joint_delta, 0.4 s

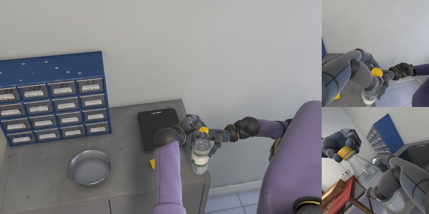R joints 34 19 -47 123 -159 45 -82, 449 62 125, 1 98 -22, 100 -1 -1, 52, tips 16 9 106, 26 76 106, 7 76 106. L joints 99 48 -84 104 132 -49 20, 453 71 223, -54 -57 -62, -74 68 2, 21, tips 16 -20 105, 26 -56 106, 7 -56 106. Torso joints 320. Camera 179 756 997, 40 -62 -68, -83 -55 2

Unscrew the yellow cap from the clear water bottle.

R500500499500500499499485t505549480i500462486m500477495 L522529475547449561581485t508454474i500531481m500518492
